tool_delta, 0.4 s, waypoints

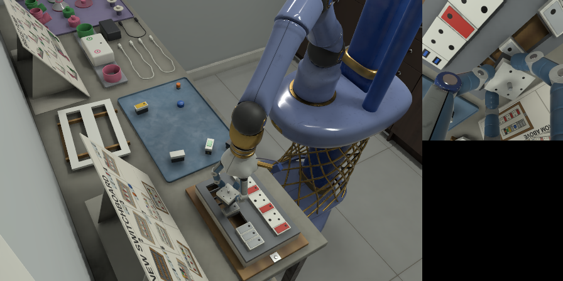R 99 816 576, -3 100 -1, -70 -3 -71, 30, tips 0 -6 146, 28 15 146, -28 15 146. Base. Camera 927, 3 74 67, 100 -5 0

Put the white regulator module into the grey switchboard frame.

R551513507499500526485t500504498i490496497m510496497 B500500500
